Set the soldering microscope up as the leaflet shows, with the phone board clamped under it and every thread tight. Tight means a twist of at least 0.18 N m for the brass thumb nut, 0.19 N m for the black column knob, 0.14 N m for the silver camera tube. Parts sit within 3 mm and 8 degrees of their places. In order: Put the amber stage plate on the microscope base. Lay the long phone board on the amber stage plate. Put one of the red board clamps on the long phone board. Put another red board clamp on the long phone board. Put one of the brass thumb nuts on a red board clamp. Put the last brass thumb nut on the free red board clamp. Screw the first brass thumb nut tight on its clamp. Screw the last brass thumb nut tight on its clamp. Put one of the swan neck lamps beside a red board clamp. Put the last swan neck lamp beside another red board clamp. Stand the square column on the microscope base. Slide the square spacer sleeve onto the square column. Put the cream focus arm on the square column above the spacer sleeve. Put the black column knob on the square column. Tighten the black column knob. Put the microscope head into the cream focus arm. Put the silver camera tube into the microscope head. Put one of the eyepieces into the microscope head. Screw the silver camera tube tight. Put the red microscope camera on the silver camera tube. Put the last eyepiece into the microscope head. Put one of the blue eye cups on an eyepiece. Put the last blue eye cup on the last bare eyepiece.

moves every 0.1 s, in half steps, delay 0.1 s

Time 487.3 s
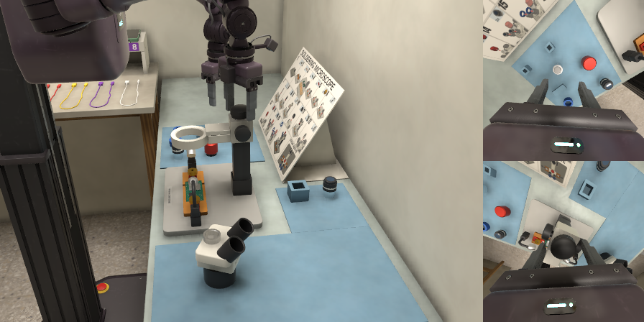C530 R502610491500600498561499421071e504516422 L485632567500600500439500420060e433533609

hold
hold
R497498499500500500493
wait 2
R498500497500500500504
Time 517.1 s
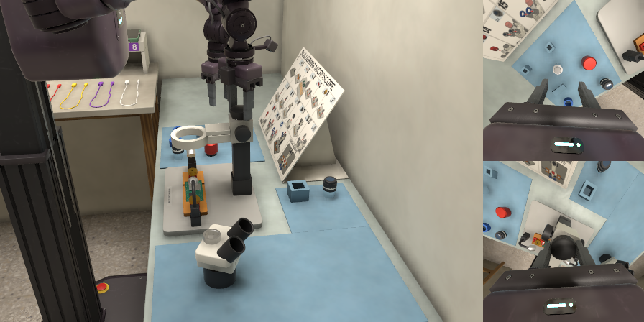C530 R501611491500600500561499421047e504515422 L485632567500600500439500420060e433533609

hold
R499498498500500500493
R498498497500500500504
hold
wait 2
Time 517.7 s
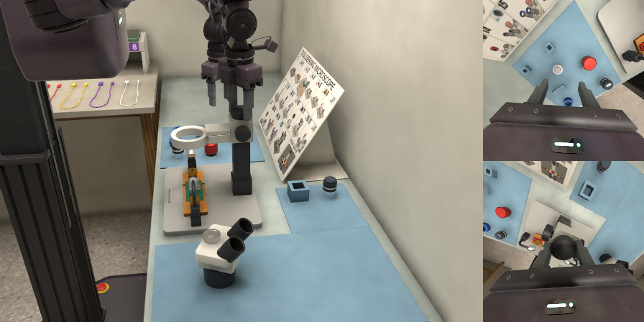C530 R501611491500600500561499421046e504515422 L485632567500600500439500420060e433533609

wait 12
R499498498500506500500
R499498498500520500500
R498498497500528500500
R498498497500530500500
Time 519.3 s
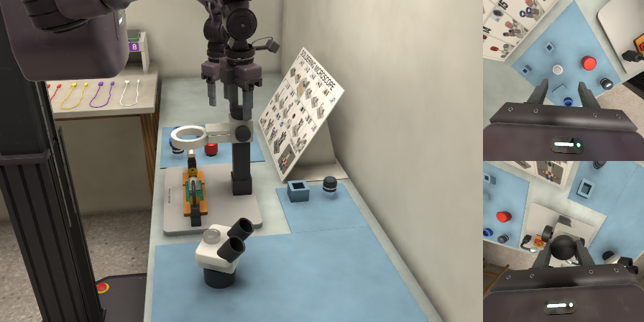C530 R501611491500600500550500414047e504516422 L485632567500600500439500420060e433533609

R499498498500530500500
R499498498500530500500
R498498497500530500500
R498498497500530500500
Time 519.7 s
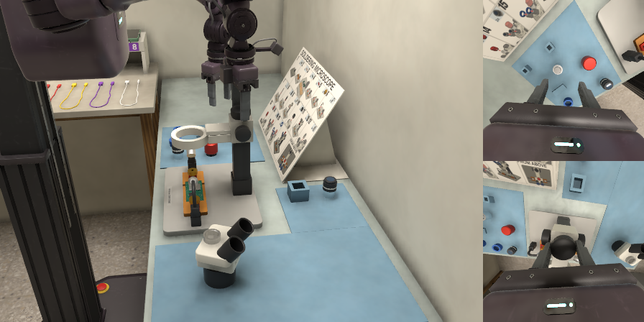C530 R502611491500600500529500404046e505518421 L485632567500600500439500420060e433533609

R498498497500530500500
R498498497500530500500
R498498497499530498500
R498498497499530498500
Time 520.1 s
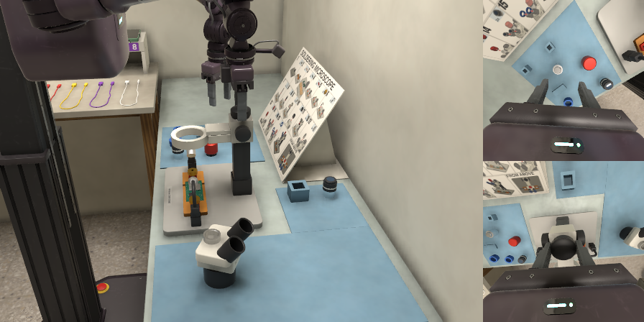C530 R501611491500600500503500400047e505520421 L485632567500600500439500420060e433533609

R498498497500530500500
R499498498500530500500
R499498498500528500500
R498498497500528500500
